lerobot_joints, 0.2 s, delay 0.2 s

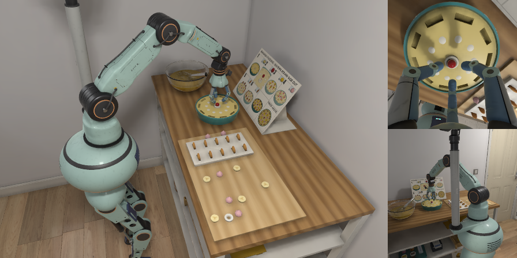R joints -19 44 80 -1 52 108, 562 197 96, 1 1 -100, 3 -100 -1, 41, tips 0 -29 147, 25 14 147, -25 14 147. Torso joints 320. Base. Camera 104 -980 921, 21 74 -63, 96 -27 0
{"j1.pos": -19.2, "j2.pos": 44.2, "j3.pos": 79.8, "j4.pos": -1.5, "j5.pos": 51.6, "j6.pos": 108.5, "grip.pos": 29, "thumb_x.pos": 0.0, "thumb_y.pos": -28.6, "thumb_z.pos": 146.6, "index_x.pos": 24.9, "index_y.pos": 14.0, "index_z.pos": 146.7, "middle_x.pos": -24.8, "middle_y.pos": 14.4, "middle_z.pos": 146.6, "t1.pos": 319.6, "forward.pos": 0.0, "left.pos": 0.0, "turn_left.pos": 0.0}

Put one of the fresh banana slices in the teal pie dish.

{"j1.pos": -19.2, "j2.pos": 42.2, "j3.pos": 79.1, "j4.pos": -1.4, "j5.pos": 54.5, "j6.pos": 108.4, "grip.pos": 29, "thumb_x.pos": 0.0, "thumb_y.pos": -28.0, "thumb_z.pos": 146.7, "index_x.pos": 25.1, "index_y.pos": 14.2, "index_z.pos": 146.8, "middle_x.pos": -25.1, "middle_y.pos": 14.6, "middle_z.pos": 146.7, "t1.pos": 319.6, "forward.pos": -0.1, "left.pos": -0.2, "turn_left.pos": 0.0}
